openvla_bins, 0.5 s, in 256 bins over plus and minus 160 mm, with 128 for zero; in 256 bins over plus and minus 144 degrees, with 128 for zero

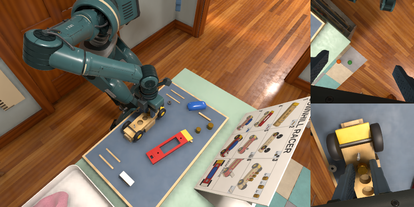R -23 36 813, 0 59 81, 75 54 -39, 26. L 105 -437 845, 0 59 81, 20 -79 58, 110. Base. Camera 758, 0 -59 -81

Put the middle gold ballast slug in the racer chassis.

131 115 109 128 128 128 79 128 128 128 128 128 128 255 128 128 128
